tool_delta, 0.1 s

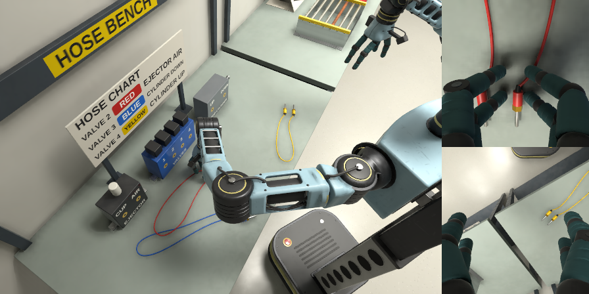R 504 598 791, 0 100 0, -87 0 -48, 112, tips 19 -66 131, 19 66 131, -19 66 131, -19 -66 131. L -59 895 507, -10 99 -14, -83 0 55, 21, tips 19 18 131, 19 -19 131, -19 -18 131, -19 19 131. Base. Camera 913, 1 82 57, 100 -1 0

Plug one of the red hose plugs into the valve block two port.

R499501500 L499500503500500500494t500496500i500505500m500504500r500496500 B500500500
